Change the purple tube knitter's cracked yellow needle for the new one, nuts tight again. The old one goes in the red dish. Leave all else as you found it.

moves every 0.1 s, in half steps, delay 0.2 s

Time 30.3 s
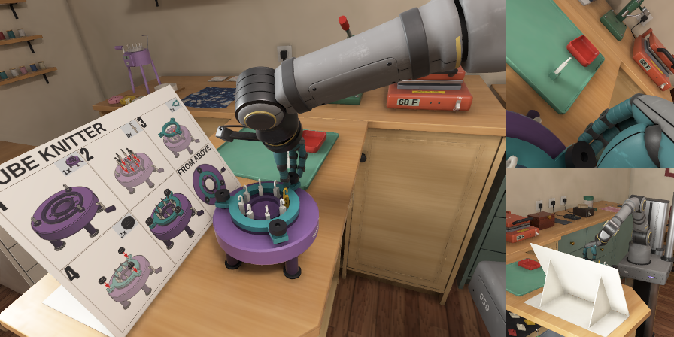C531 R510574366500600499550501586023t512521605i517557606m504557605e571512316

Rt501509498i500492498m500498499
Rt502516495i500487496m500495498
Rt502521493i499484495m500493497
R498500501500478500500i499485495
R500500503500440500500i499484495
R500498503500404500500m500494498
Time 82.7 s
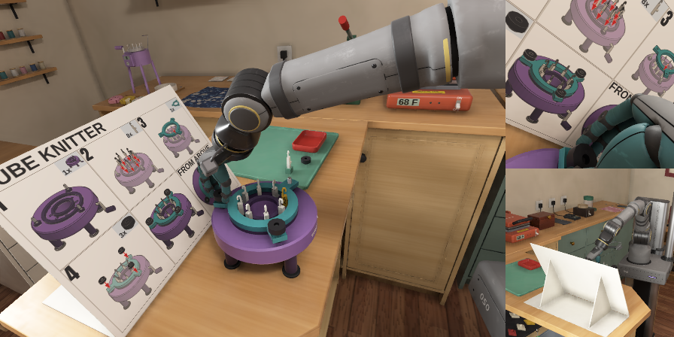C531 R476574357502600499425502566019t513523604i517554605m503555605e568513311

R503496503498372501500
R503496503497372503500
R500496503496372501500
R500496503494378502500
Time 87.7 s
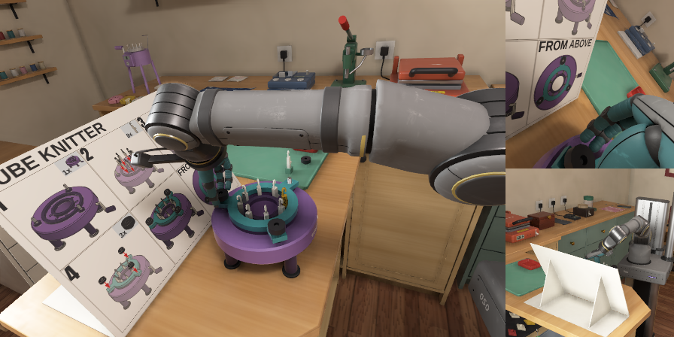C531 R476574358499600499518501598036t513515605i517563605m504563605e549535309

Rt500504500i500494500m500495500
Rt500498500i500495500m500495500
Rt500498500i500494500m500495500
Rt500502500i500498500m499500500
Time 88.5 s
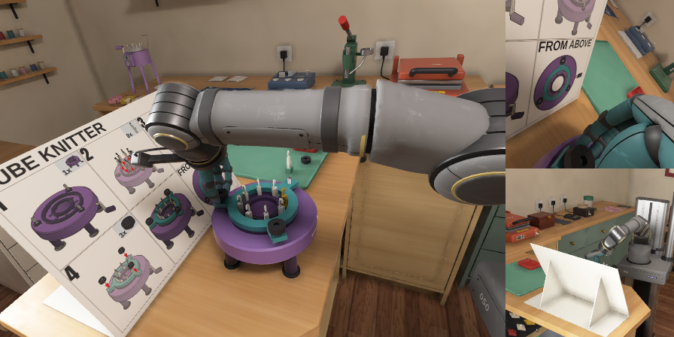C531 R476574358499600499518501598021t513521604i518555606m503556605e549535309

R501498502500448500500t501519494
R501498502500416500500m500493498
R503498500500392500500m500494498
R503500497500380500500t501520494i500488496
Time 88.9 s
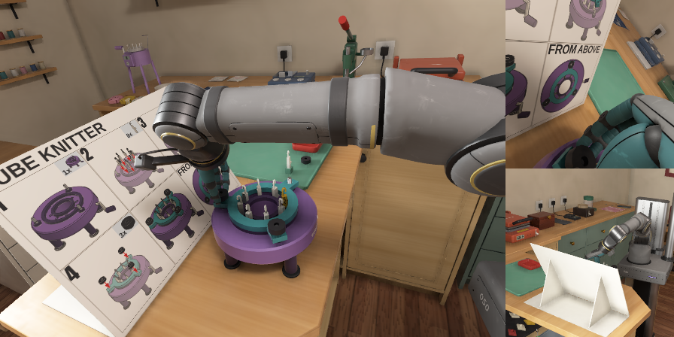C531 R476574358500600499503501600019t513522604i517553605m504554604e551531307

R504500499501376502500
R504500499501374502500
R504500499501374502500
R504500499501372502500
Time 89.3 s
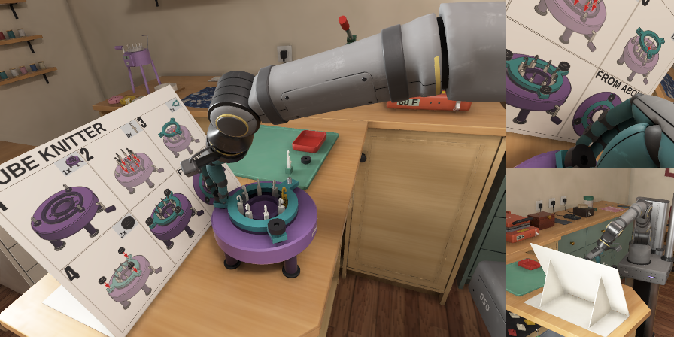C531 R476574357501600498441502581019t514522604i518554605m503554605e564516307

R503500500501372502500
R503500500498372501500
R501500502498372501500t499518494i499486495
R501500502497372503500
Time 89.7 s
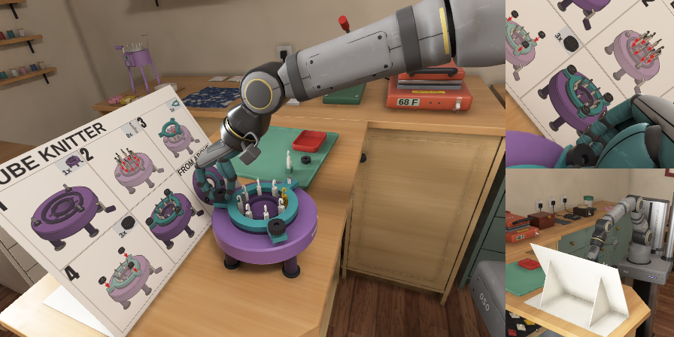C531 R477574356502600501403502523019t514524604i518554605m503555605e572512320

R501500502497374503500
R501500504496384501500
R501500504496418501500
hold
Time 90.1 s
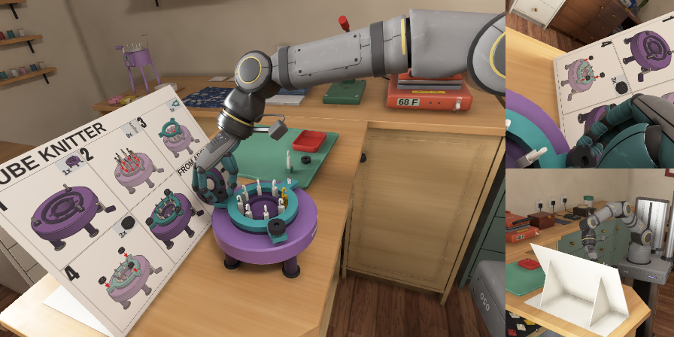C531 R477574356502600502411502454019t513522604i517553605m503554605e570521335

R503500503
Rt498520493i500488496
hold
Rt498519494
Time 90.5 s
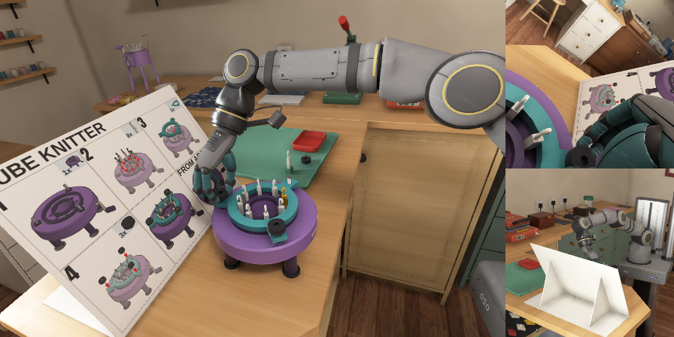C531 R477574356501600501427501432019t514522604i517553605m503554605e563533340

Rt499509498i500494498m500497499
Rt501499500i499500500m500499500
Rt501499500i499501500m500501500
Rt500498500i499501500m500501500
Rt500498500i500501500m500502500
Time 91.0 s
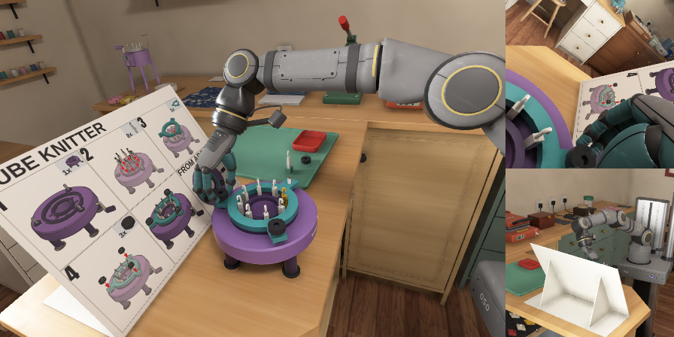C531 R477574356501600500427501432021t514521604i518555605m503555605e563533340

Rt500497500i500503500m500503500
Rt499494500i500508500m500507500
Rt499495500i500509500
Rt499497500i500506500
Ri500501500
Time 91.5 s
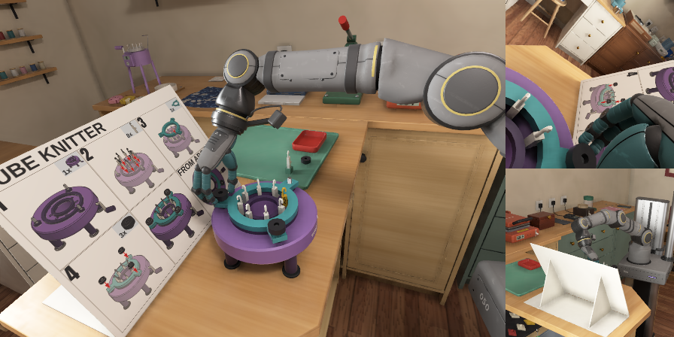C531 R477574357501600500427501432031t514517604i517561605m503561605e563533340

R500492500
R500482500
R499478498500522500500
R499484498500558500500
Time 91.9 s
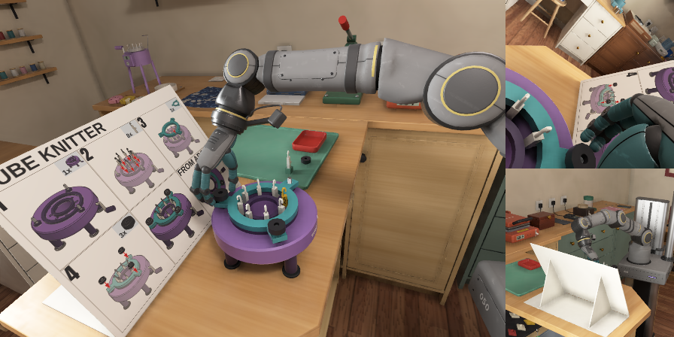C531 R477573357501600500427501432036t513515604i517564605m503564605e563533340

R500492500500590500500
R501496502500612500500
R503500503501622502500
R500498503501626502500
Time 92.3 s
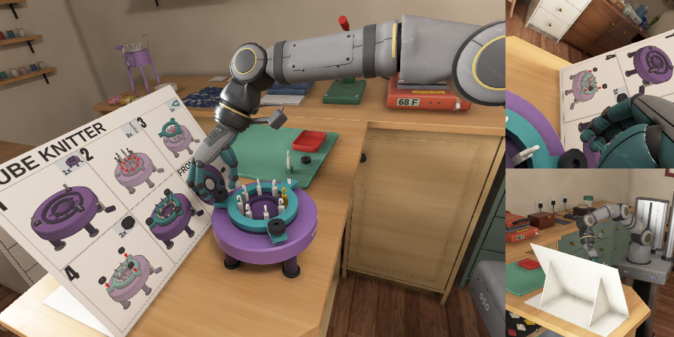C531 R477571356502600500409502458036t513515604i517564605m503564605e568524337

R500498503501626502500
R497496503501626502500
R497494503503626503500
R495494504503628503500
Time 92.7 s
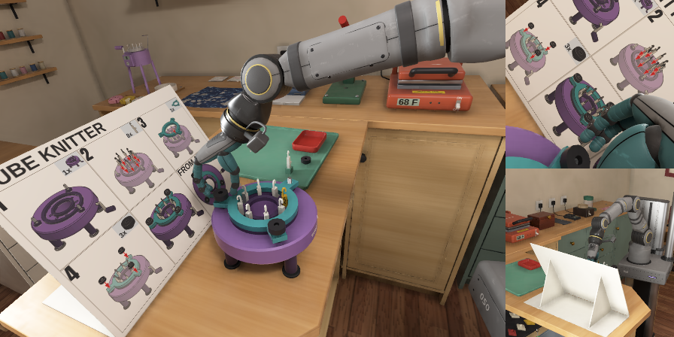C531 R477572357502600499404503527036t513515604i517564605m503564605e573513324

R497494503504628502500
R497494503506628501500
R498494501506624501500
R498496501504616499500
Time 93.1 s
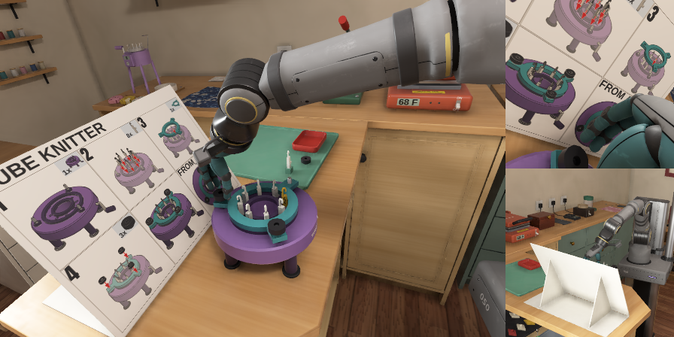C531 R476571357501600497444503583036t513515604i517564605m503564605e567514311

R498498501504606499500
R500510497503576497500
R503522497502544499500
R505522496
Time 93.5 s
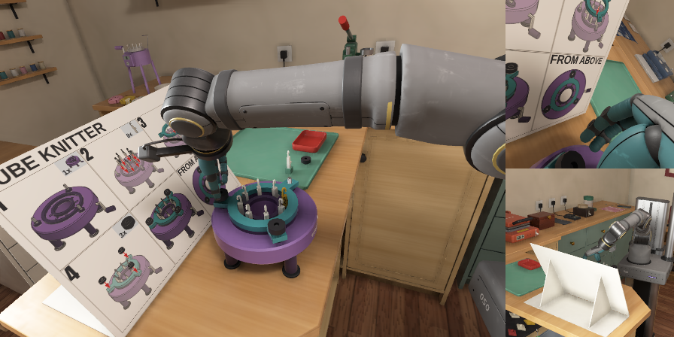C531 R476570359499600499505501600036t513515604i517564605m503564605e554527307

hold
R502506499
hold
hold
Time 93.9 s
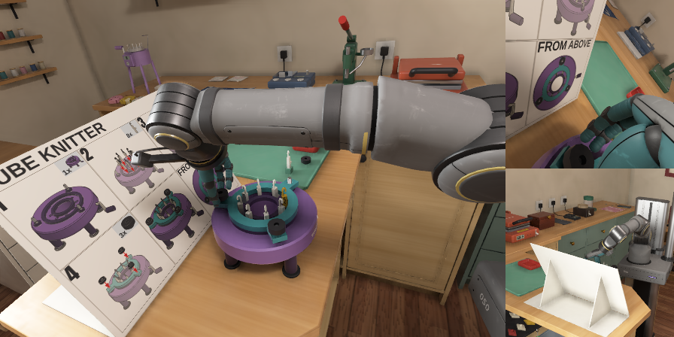C531 R476574358499600499518501598036t513515604i517564605m503564605e550534309

hold
Rt500505500i500495500m500496500
Rm500495500
Rt500505500i500495500
Rt500504500i500495500m500495500
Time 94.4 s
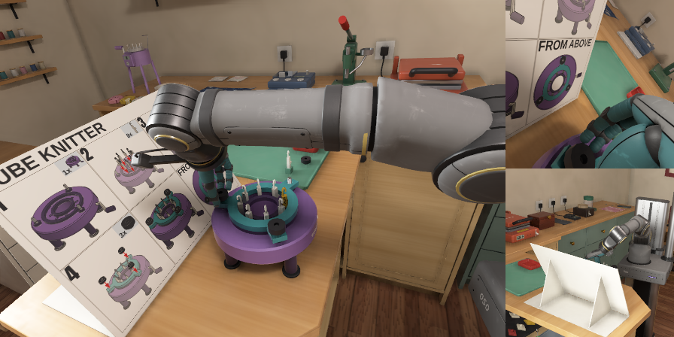C531 R476574358499600499518501598032t513517604i517561605m503562605e550534309

Rt500504500i500495500m500495500
Rt500504500i501494500m500495500
R500498503500486500500t500499500i500499500m500495500
R498498501500452500500t500506499i500495499m500499500
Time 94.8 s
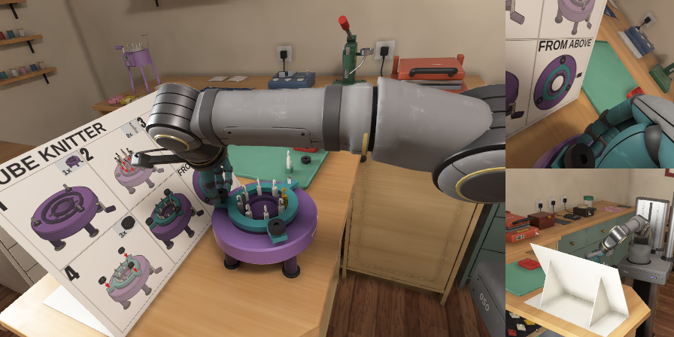C531 R476574358499600499518501598023t513521605i517557606m503556605e550534309

R498500501500416500500t501514496i499491497m500497498
R500500497500390500500t502522493i500487495m501495497
R503500497500378500500t501522493
R504498499500374500500i500489496m500494498
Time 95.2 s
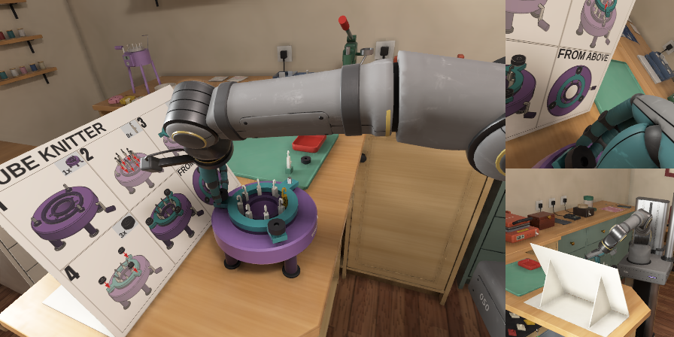C531 R476574358500600499489501599020t514521604i517553605m503554605e554527306

R504498499500372500500m500494498
R503498500501372502500
R504498502501372502500
R504498502500374503500
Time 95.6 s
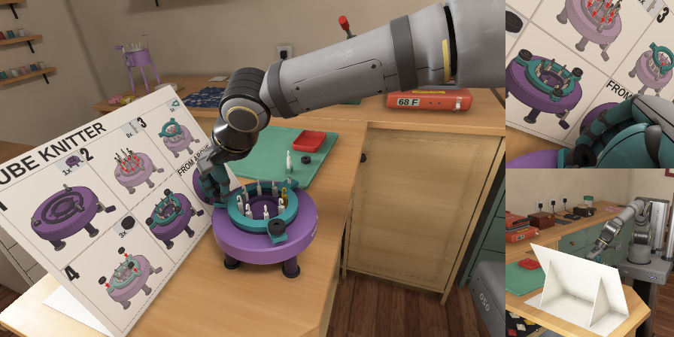C531 R476574357502600499428502569018t515523604i519553605m503555605e567514310

R504498502500372503500
R503498503497372503500
R503498503497372503500
R501498504497374503500
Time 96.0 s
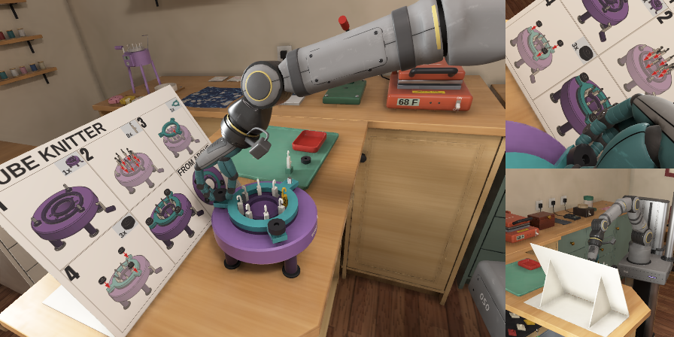C531 R477574356502600501400502505018t514524604i519554605m503555605e573513324

R501498504497384503500
R501498504497418503500
R503500503
Rt497519493
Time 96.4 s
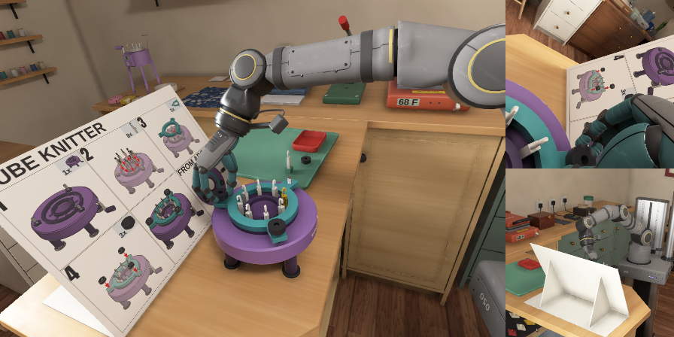C531 R477574356501600501419502441018t515523604i519553605m503554605e568526338

hold
Rt497516495i499490497
Rt498513496i499492498m501494498
Rt499506498i499496499m500497499
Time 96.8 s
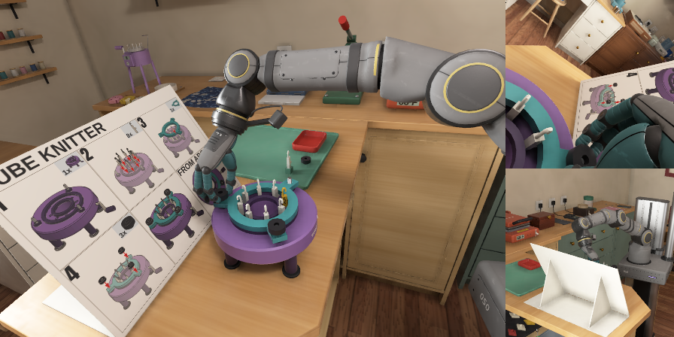C531 R478574356501600501427501432018t514524604i519553605m503555605e564532340

Rt501500500i500499500m500499500
Rt500499500i500501500m500501500
Rt500499500i500501500m500502500
Rt500498500i500502500m500502500
Rt500497500i500503500m500503500
Rt499494500i500508500m500506500
Ri499508500
Rt498496500i499505500m500504500
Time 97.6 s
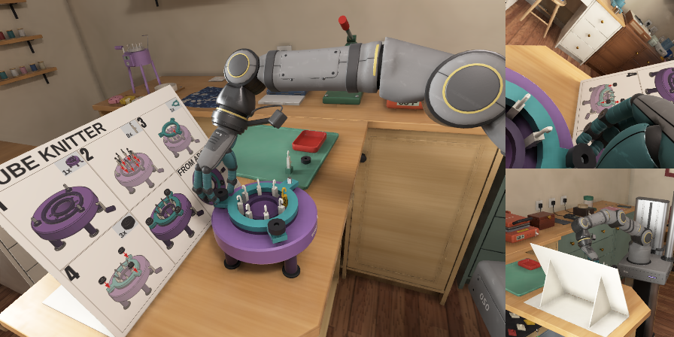C531 R478574357501600501427501432025t515520604i519557605m503558605e564533340

hold
hold
hold
R500492500
R500480500
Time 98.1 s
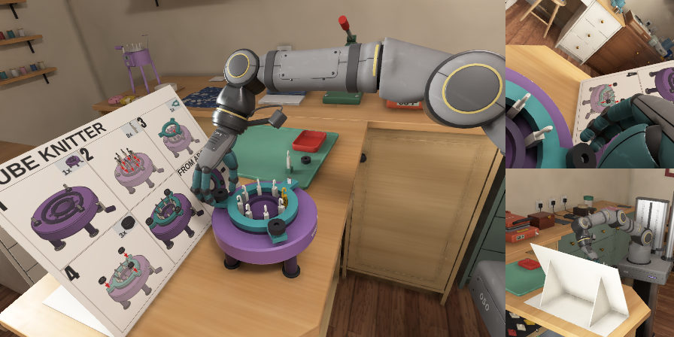C531 R478574357501600500427501432036t513515604i518564605m503563605e564533340

R497478500500522500500
R497484500500558500500
R498492501500590500500
R501498502500612500500
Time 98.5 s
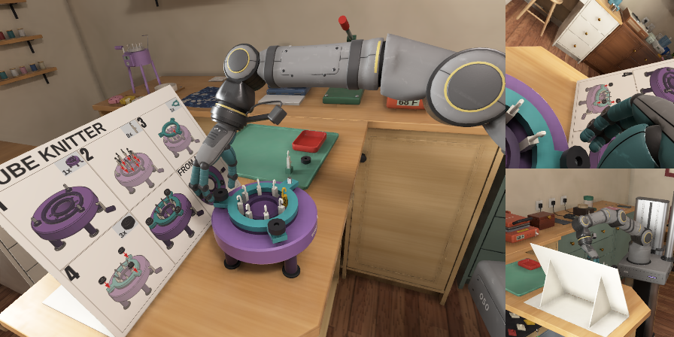C531 R477571357501600500423501436036t513515604i518564605m503563605e564532340

R501500502500622500500
R501498502501626502500
R500496503501626502500
R498496501503626503500
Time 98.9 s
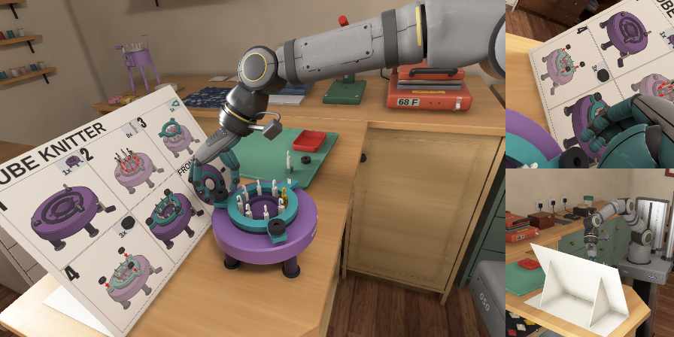C531 R477571357502600500400502492036t513515604i518564605m503564605e572517332

R497494503503626503500
R496494501503628503500
R497494503504628502500
R497496503506628501500
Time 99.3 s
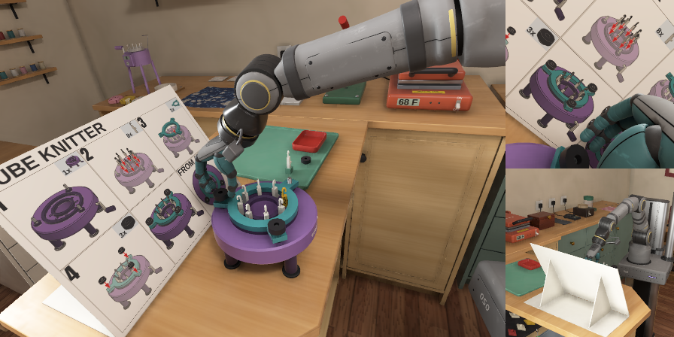C531 R477571357502600498419503558036t513515604i518564605m503564605e571512317

R497496503506624501500
R498496501504616499500
R497498500504606499500
R500510497502576499500
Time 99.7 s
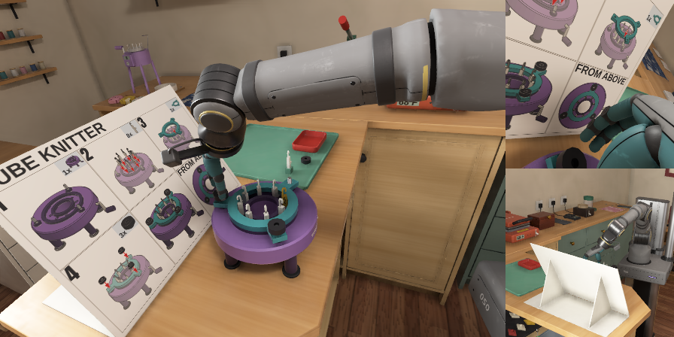C531 R476571358500600498476502597036t513515604i518564605m503564605e561519307

R502522496502544499500
R505522496
R503514497
hold
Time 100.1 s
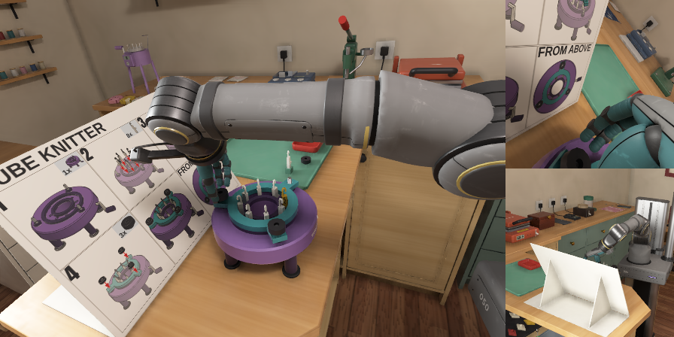C531 R476572358499600499517501599036t513515604i518564605m503564605e550534310

hold
hold
Rt500502500i500498500m500498500
Rt500505500i500495500m500495500
Ri500495500m500495500
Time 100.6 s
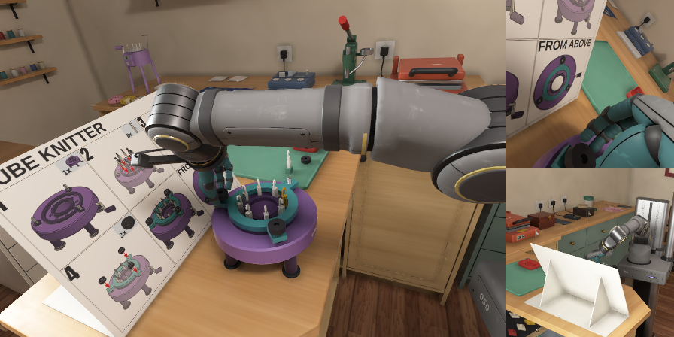C531 R476574358500600500518501598036t513515604i518564605m503563605e550534309

Rt500504500i500494500m500495500
Rt500504500i500494500m500495500
Ri500494500m500495500
R501500502500498500500t500504500i500499500m500495500
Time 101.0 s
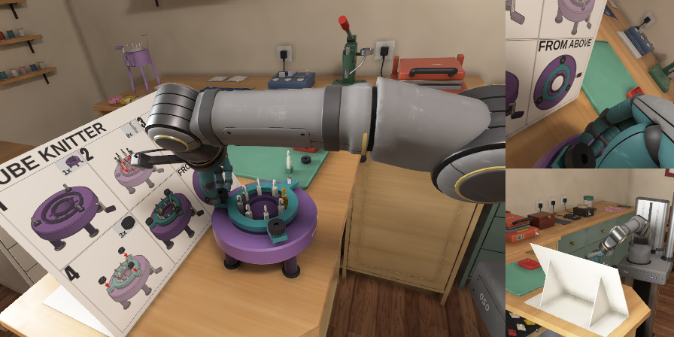C531 R476574358500600499518501598025t513520604i518558606m503558605e550534309

R500498503500470500500t500502499i500497499m500499499
R498498501500436500500t501510497i500492497m500497498
R500498500500404500500t501517495i499488496m500495497
R502498499500386500500t501516496i499491498
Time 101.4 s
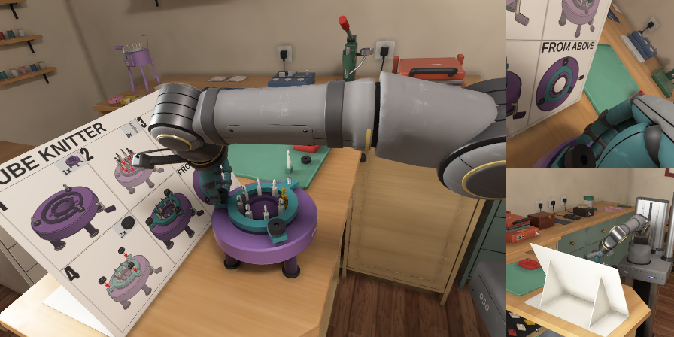C531 R476574358500600499510501599022t513520604i518555605m503555605e550533309

R503498497500376500500t500517496i499492498
R504498499500374500500t500518495i500490497m501495499
R504498499500372500500t499519494i500489496m501495498
R503498500500372503500t499518494i500488496m501494498
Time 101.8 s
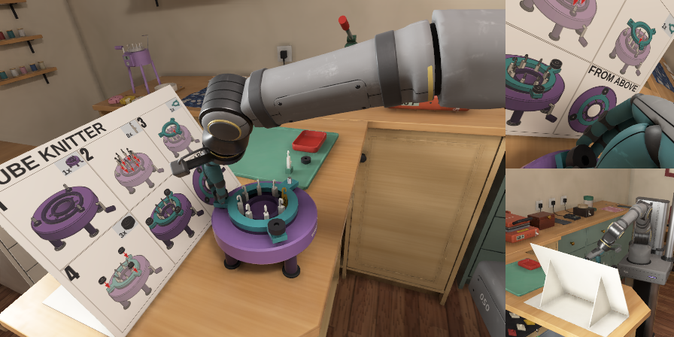C531 R476574357501600499450502587019t515523604i517554605m503554605e562517307

R504498502500372503500t499517494
R503498503500374503500
R503498503500374503500
R501498504498372501500
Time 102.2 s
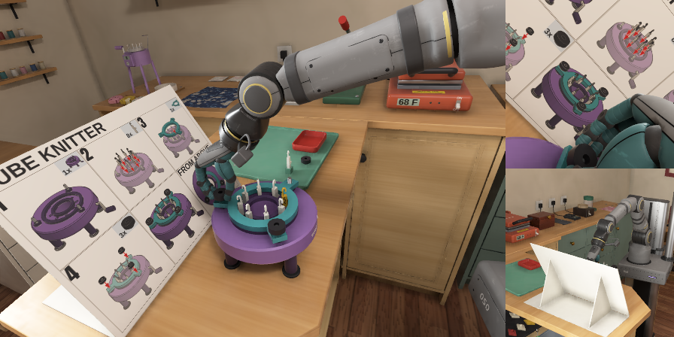C531 R476574356502600500405502533018t514524604i519554605m503555605e572512319

R501498504497372503500
R501498504497374503500
R502498506497398503500
R502498506497434503500
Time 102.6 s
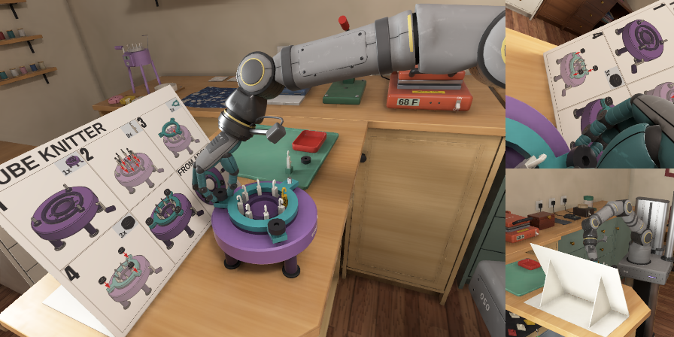C531 R477574356502600501407502463018t514522604i518553605m504554605e571519334

hold
hold
hold
hold
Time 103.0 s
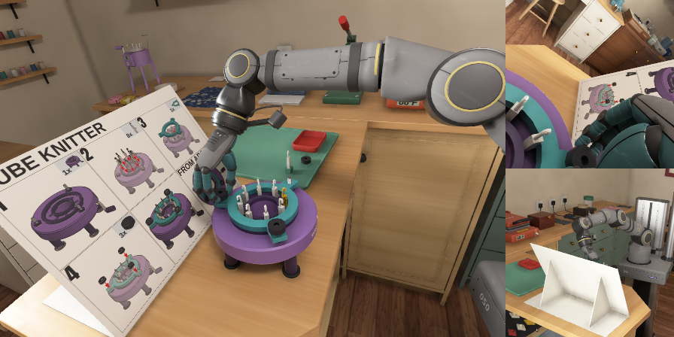C531 R477574356500600501427501432018t514522604i519553605m504554605e564532340

Rt499514496i499492498m500496499
Rt499505499i500497499m500499499
Rt500499500i500501500m500501500
R500500503t500499500m500501500
Rt500498500i500501500m500502500
Rt500498500i500502500m500502500
Rt499494500i500507500m500506500
Rt499494500i499510500m500506500
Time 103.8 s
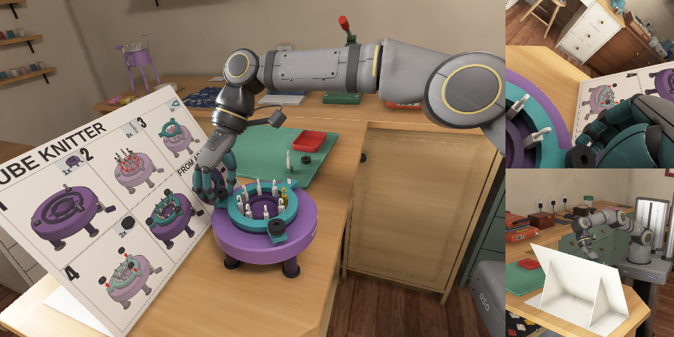C531 R477574357500600500427501432023t515520604i519555605m503556605e563533341

Rt498496500i499507500m500505500
Ri499503500m500503500
R500498500
R501488502
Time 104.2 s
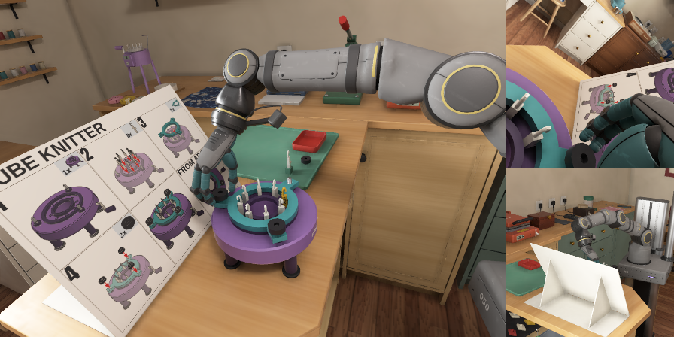C531 R477574357500600500427501432036t513515604i518564605m503563605e563533341

R501478502500506500500
R500478500500536500500
R499486498500572500500
R500494497500600500500
R502498499500616500500
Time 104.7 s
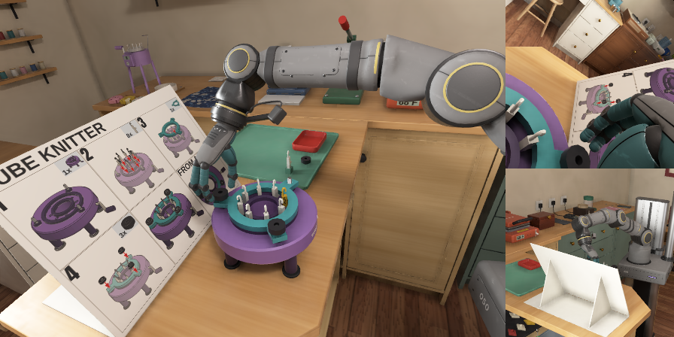C531 R477571357501600500424501435037t513515604i518564605m503564605e564531340

R501500502500624500500
R500498503501626502500
R500498503501626502500
R500496503503626503500
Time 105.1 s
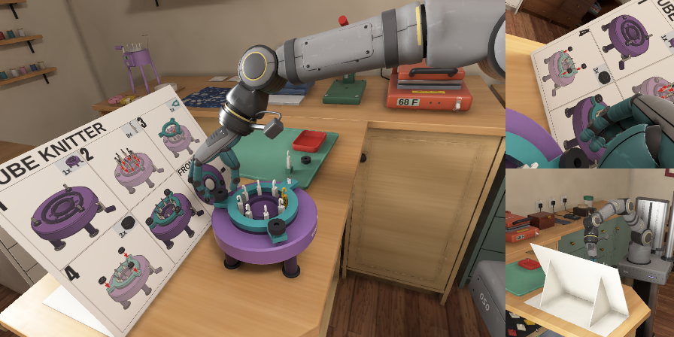C531 R477571356502600500401502490037t513515604i518564605m503564605e573516331

R497496503503628503500
R497494503504628502500
R497494503504628502500
R497494503506628501500
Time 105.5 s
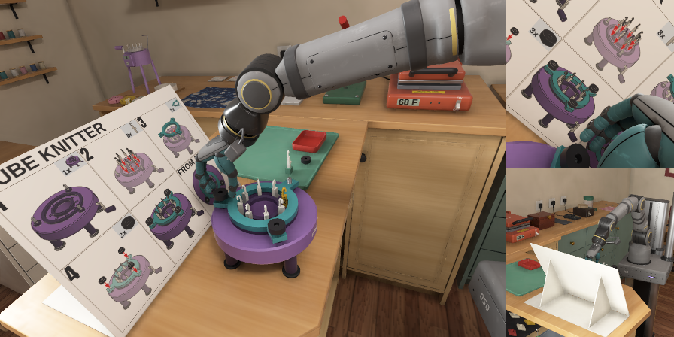C531 R477572357502600498418503557037t513515604i518564605m503564605e571511316

R498496501504622499500
R497496500504612499500
R499502498504594499500
R500514497502562499500
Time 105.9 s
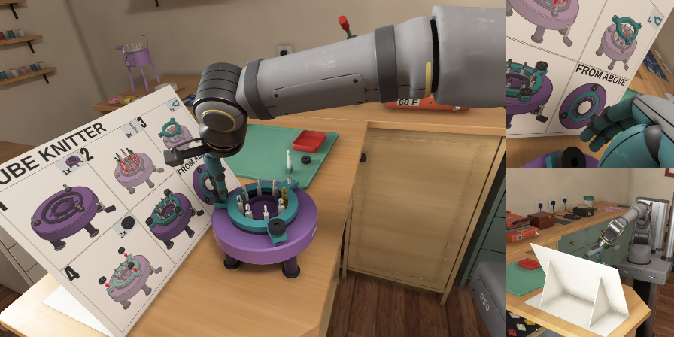C531 R476571358500600498475502597037t513515604i518564605m503564605e560520308

R502522499
R502518499
R502510499500504500500
hold
